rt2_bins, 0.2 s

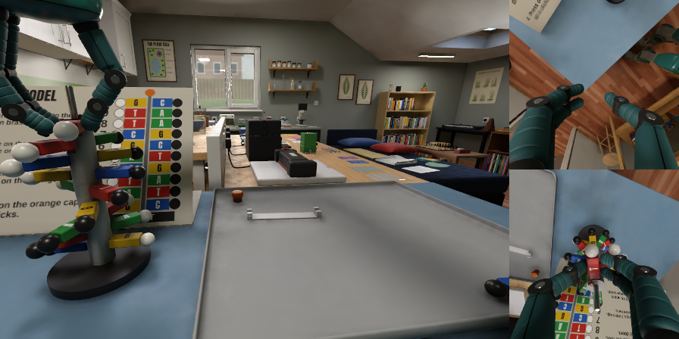R 488 44 210, 15 3 -99, -5 100 2, 19, tips 0 -19 145, 12 17 146, -12 17 147. L 464 333 291, 0 1 -100, -91 -42 0, 30, tips 0 24 145, 12 -23 147, -12 -23 147. Base. Head -24 15. Camera 191 -38 218, 88 -39 -26, -40 -91 0

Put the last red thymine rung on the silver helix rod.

0 122 126 133 128 128 129 195 128 127 128 128 130 128 128 130 128 128 128 128 128 128 128 195 128 128 128 128 128 128 128 128 128 128 128 128 128 128
